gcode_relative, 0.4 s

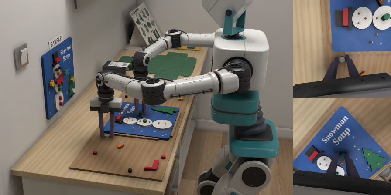R 462 -50 844, 0 0 -100, -84 -54 0, 26. L 568 160 823, 0 0 -100, -100 -9 0, 31. Base. Camera 132 1714 1701, 15 -90 -40, -98 -17 1

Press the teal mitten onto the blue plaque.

T1 G91 G1 X0.0 Y0.0 Z0.0 A0.1 B0.0 C0.0 S41.2
T2 G91 G1 X0.0 Y0.0 Z0.0 A0.0 B0.0 C0.0 S19.9
